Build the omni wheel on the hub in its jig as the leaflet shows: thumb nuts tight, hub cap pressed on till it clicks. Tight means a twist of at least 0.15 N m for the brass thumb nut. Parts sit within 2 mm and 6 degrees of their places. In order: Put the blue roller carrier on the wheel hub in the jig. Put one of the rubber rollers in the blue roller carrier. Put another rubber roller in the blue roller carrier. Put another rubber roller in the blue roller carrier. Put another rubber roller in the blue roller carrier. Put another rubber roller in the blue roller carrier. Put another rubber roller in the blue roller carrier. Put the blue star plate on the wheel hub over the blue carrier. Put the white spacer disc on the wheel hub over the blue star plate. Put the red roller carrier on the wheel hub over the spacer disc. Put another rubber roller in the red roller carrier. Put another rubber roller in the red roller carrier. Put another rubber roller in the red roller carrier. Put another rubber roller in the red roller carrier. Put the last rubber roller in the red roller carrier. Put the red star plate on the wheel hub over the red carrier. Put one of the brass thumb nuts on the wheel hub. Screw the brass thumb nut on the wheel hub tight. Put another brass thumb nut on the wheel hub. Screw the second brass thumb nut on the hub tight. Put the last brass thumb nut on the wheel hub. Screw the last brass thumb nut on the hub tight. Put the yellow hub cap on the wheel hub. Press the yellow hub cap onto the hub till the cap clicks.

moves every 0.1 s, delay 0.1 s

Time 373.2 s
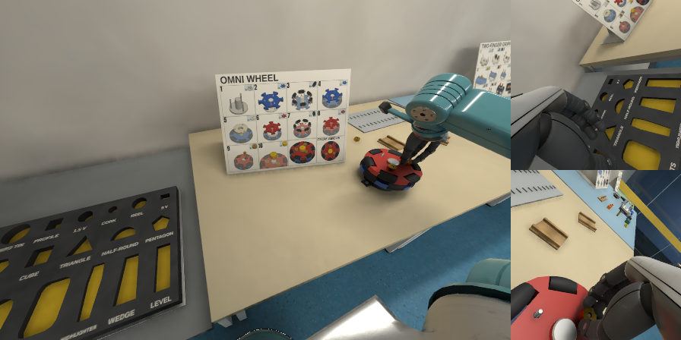C544 R608582345503600501595496530013t515532624i524559625m506561625e626546279 L391561253500600500479500402031t515476625i524430626m506430625e377555173 E477544

R500499500500508500500e498491506
R501499500500508500500
R500499500500507500500
R499500500499506500500
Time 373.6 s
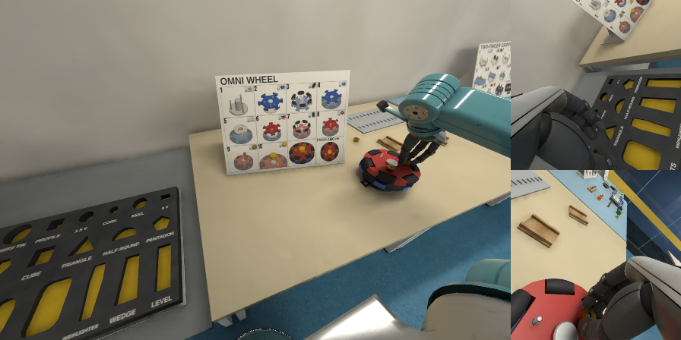C544 R608583346503600501598496520013t515532624i524559625m506561625e625544282 L391563254500600500479500402031t515476625i524430626m506430625e377556173 E477544

R499501501499504500500
R499501500500503500500
hold
hold
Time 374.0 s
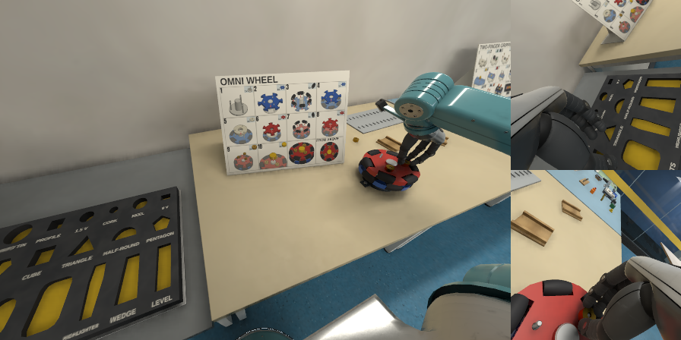C544 R608583346503600501599497513013t515532624i524559625m505560625e624543284 L391563254500600500479500402031t515476625i524430626m506430625e377556173 E477544

hold
hold
hold
Rt501511497
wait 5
R500500500
hold
hold
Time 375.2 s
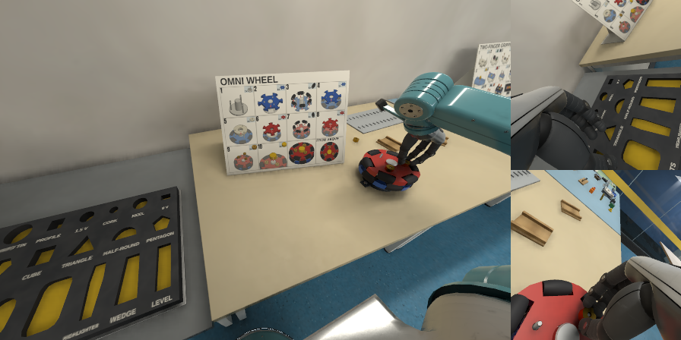C544 R608583346503600501599496513012t515532623i524559625m505560625e624542284 L391563254500600500479500402031t515476625i524430626m506430625e377556173 E477544

hold
Re500476498
Re495438498 Le500501501
Ri499496499e473388502
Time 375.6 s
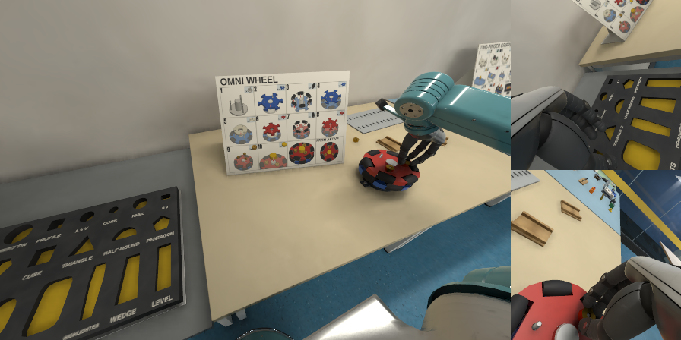C544 R608583346503600501599497513008t515535623i524558624m505559625e624542283 L391564254500600500479500402031t515476625i524430626m506430625e377556173 E477544

R496506504499502499500t500502500m501499500e464385509
R490503509498508497500t499499502e457387524
R484504515497513495500t494497502i500502501m501503501
R471501524498509495500t493498502m500503501
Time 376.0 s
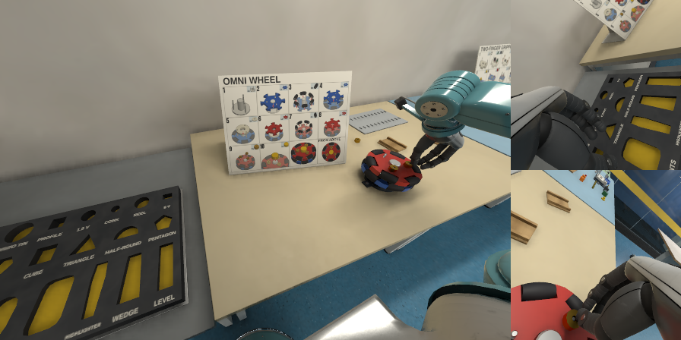C544 R615582342499600503600501505000t524539621i523554623m506554623e628531276 L391563254501600500479500402031t515476625i524430626m506430625e379557174 E477544

Rt497492503i501505502m500506502
R458496523499501497500
Rt499496501
R507501497500500501500e507506492
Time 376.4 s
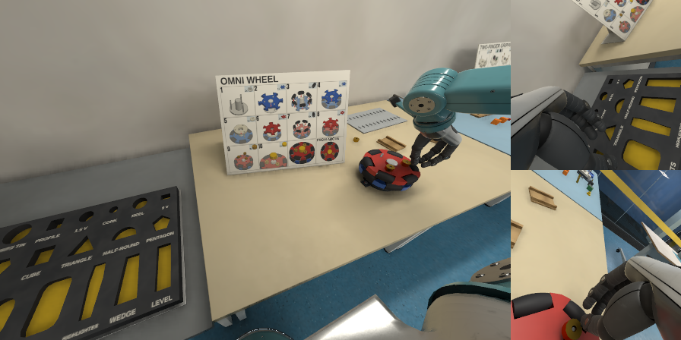C544 R612582344505600500600495493001t513543621i523559625m506559625e616512285 L391562254500600500479500402031t515476625i524430626m506430625e377556174 E477544

Rt503485505
Rt501490503
Rt499495501
Rt498497501
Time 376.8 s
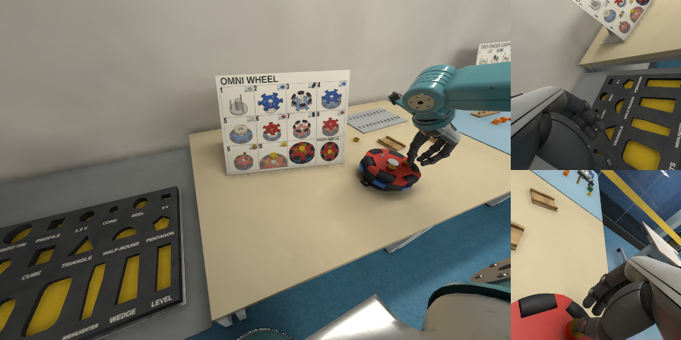C544 R613581344503600501600497493014t517531625i524559626m506560625e617513283 L391562254500600500479500402031t515476625i524430626m506430625e377556174 E477544

R502505498t497499500
hold
R497505499t496494500i500507500m500506500
R488504502t496492500i500508500m500507500e496502510
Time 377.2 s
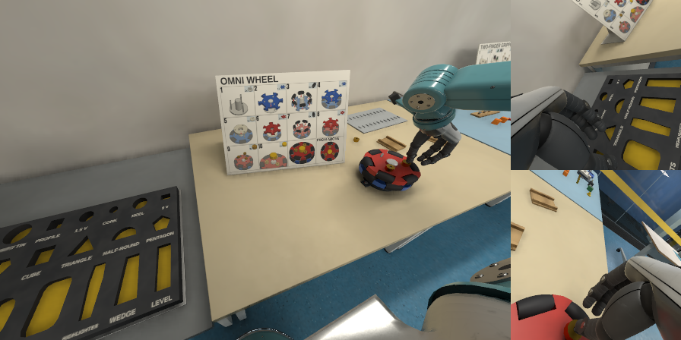C544 R613581344503600501600497493015t518529625i524559626m506560625e618513283 L391562254500600500479500402031t515476625i524430626m506430625e377556174 E477544

R485505503498489499500t496490500e496498505
R489508502498471500500t497487501e503493487
R494508499498458501500t498482503e507487470
R497507497499453501500t498477504e507483461
